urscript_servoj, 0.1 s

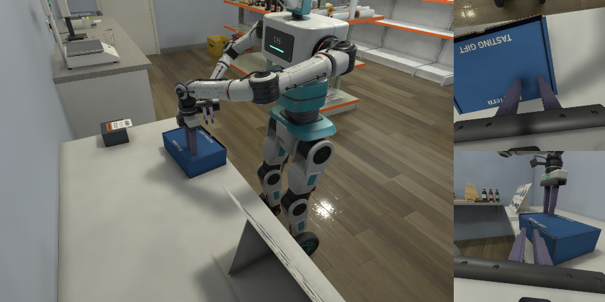R joints 20 61 -65 86 -3 55 -131, 388 -162 868, 27 96 -6, 96 -27 -11, 16. L joints 83 10 -98 65 87 -79 60, 538 43 875, 1 0 -100, -8 100 0, 40. Torso joints 409. Base. Camera 761 954 1522, -31 -75 -58, -92 39 -1
servoj([0.3449, 1.0718, -1.1303, 1.5071, -0.0519, 0.9521, -2.2875]) # right
rq_move(222) # right
servoj([1.4472, 0.1715, -1.7104, 1.1352, 1.5201, -1.3728, 1.0533]) # left
rq_move(176) # left
set_torso([0.409])
set_base([0.000, 0.000, 0.0000])

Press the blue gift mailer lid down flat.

servoj([0.1962, 1.0522, -1.0534, 1.6617, 0.0435, 0.7288, -2.4616]) # right
servoj([1.4398, 0.1679, -1.7132, 1.1223, 1.5187, -1.3681, 1.0466]) # left
rq_move(175) # left
set_base([0.000, 0.000, 0.0005])
